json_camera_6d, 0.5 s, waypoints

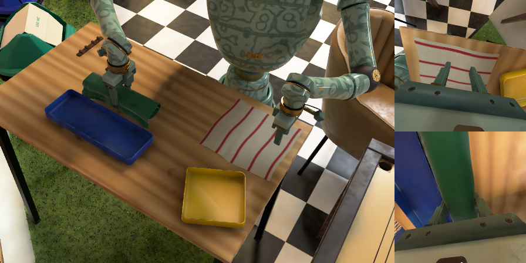R -252 -119 1482, -7 65 76, 52 -62 58, 58. L 265 14 1398, -7 65 76, -58 60 -56, 45. Base. Camera 1127, 7 -65 -75
{"right": {"position": [-0.252, -0.119, 1.482], "rotation": [-0.852, -0.431, 0.299, 0.520, -0.624, 0.584], "gripper": 0.058}, "left": {"position": [0.265, 0.014, 1.398], "rotation": [0.815, 0.476, -0.331, -0.575, 0.595, -0.561], "gripper": 0.045}, "base": [0.000, 0.000, 0.000]}

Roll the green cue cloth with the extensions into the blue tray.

{"right": {"position": [-0.292, -0.160, 1.510], "rotation": [-0.807, -0.478, 0.346, 0.587, -0.587, 0.558], "gripper": 0.052}, "left": {"position": [0.211, 0.004, 1.400], "rotation": [0.767, 0.522, -0.373, -0.637, 0.554, -0.535], "gripper": 0.045}, "base": [0.007, 0.018, 0.076]}
